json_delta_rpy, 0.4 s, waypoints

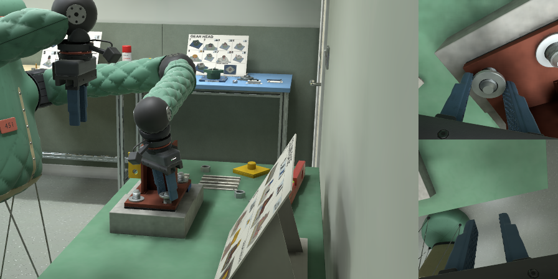R 659 -519 336, 0 0 -100, 14 -99 0, 28. L 749 -248 98, 11 18 -98, -84 55 0, 39. Camera 1267 -1611 602, -28 93 -24, 96 29 2

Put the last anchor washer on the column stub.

{"right": {"position": {"x": 0.1, "y": -0.1, "z": -0.1}}, "left": {"position": {"x": 0.4, "y": 0.1, "z": -5.1}, "rotation": {"roll": -0.1, "pitch": 0.0, "yaw": 0.0}, "grip": 0.26}}
